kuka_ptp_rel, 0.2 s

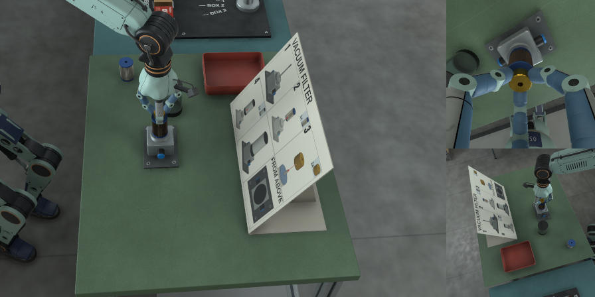R joints 4 33 69 1 68 124, 581 -36 140, 0 0 -100, -61 -79 0, 21, tips 0 -19 146, 15 10 146, -16 9 146. Torso joints 219. Camera 925 -907 1201, -12 60 -79, 96 28 6

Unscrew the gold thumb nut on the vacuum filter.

PTP_REL {A1 -0.06, A2 0.04, A3 -0.17, A4 -0.17, A5 0.20, A6 -23.78}
GRIP(5.8)
